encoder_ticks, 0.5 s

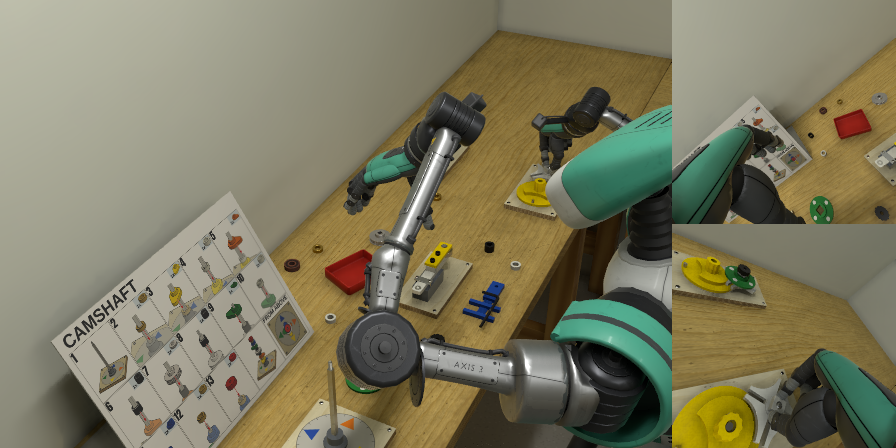R joints -10 61 44 117 45 -88 42, 442 -541 53, 2 0 -100, 75 -66 2, 6, tips 16 30 124, 16 57 126, 7 45 63, -10 42 56, -21 42 51. L joints 116 37 -55 113 78 -115 67, 460 97 302, 0 0 -100, -100 0 0, 96, tips 15 12 123, 21 -106 124, 4 -106 125, -13 -107 122, -28 -104 102. Torso joints 150. Base. Camera -103 1050 1059, 47 -67 -57, -83 -55 -4
1937,2737,2547,3381,2562,1050,2526,6,16,30,124,16,57,126,7,45,63,-10,42,56,-21,42,51,3373,2466,1426,3330,2935,738,2812,96,15,12,123,21,-106,124,4,-106,125,-13,-107,122,-28,-104,102,150,0,0,2048

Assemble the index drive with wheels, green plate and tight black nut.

1932,2727,2542,3382,2553,1060,2526,0,18,51,117,19,37,117,7,45,62,-10,41,57,-21,42,51,3373,2466,1426,3330,2935,738,2812,96,15,12,123,21,-106,124,4,-106,125,-13,-107,122,-28,-104,102,150,0,0,2048
